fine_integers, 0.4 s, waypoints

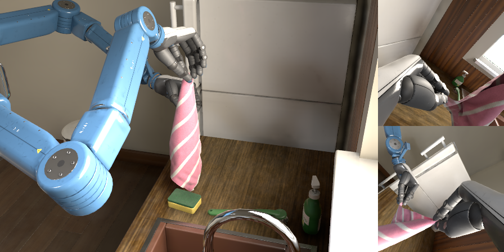R 663 -329 426, 41 -12 -90, 67 71 21, 0, tips 18 59 177, 31 73 179, 5 72 178, -18 70 173, -39 73 155. L 727 -191 216, -26 -90 -34, -96 27 1, 0, tips 20 -59 177, 31 -73 179, 5 -72 178, -18 -70 173, -39 -73 155. Camera 105 -1440 1001, 38 77 -52, 88 -47 -4
66277,-32869,42649,10529,24861,680,0,1831,5899,17672,3093,7340,17905,516,7211,17755,-1792,7018,17293,-3910,7268,15488,72674,-19063,21602,12261,-16031,8418,0,1954,-5933,17698,3145,-7274,17888,540,-7216,17820,-1760,-7005,17282,-3918,-7276,15475

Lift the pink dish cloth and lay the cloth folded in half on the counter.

66282,-32845,42638,10530,24861,678,0,2249,7619,17087,2914,6153,17506,557,6884,17610,-1793,7015,17294,-3904,7265,15489,72674,-19061,21602,12260,-16032,8419,0,2270,-7693,17091,2938,-6126,17496,587,-6804,17635,-1759,-7058,17279,-3900,-7317,15455
